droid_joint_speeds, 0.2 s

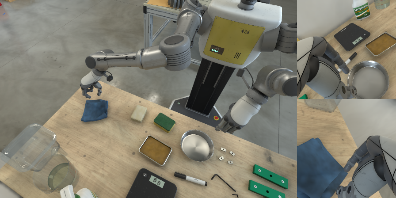R joints 101 7 125 95 -67 -46 -50, 590 -544 64, 0 1 -100, 71 -71 -1, 19, tips 15 26 134, 17 75 135, 7 47 80, -10 43 71. L joints 100 63 -85 117 -106 57 -104, 551 71 194, -3 -17 -99, -98 21 0, 17, tips 15 -28 134, 16 -74 136, 7 -47 80, -11 -43 71. Torso joints 736. Camera 948 -49 759, -54 -26 -80, -44 90 1

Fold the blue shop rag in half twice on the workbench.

[-0.08, -0.12, 0.06, -0.11, -0.41, 0.36, 1.01, 0.78, 0.000, 0.000, 0.000, 0.000, 0.000, 0.000, 0.000, 0.000, 0.000, 0.000, 0.000, 0.000, 0.00, 0.00, 0.00, 0.00, 0.00, 0.00, 0.00, 0.84, 0.000, 0.000, 0.000, 0.000, 0.000, 0.000, 0.000, 0.000, 0.000, 0.000, 0.000, 0.000, 0.000]
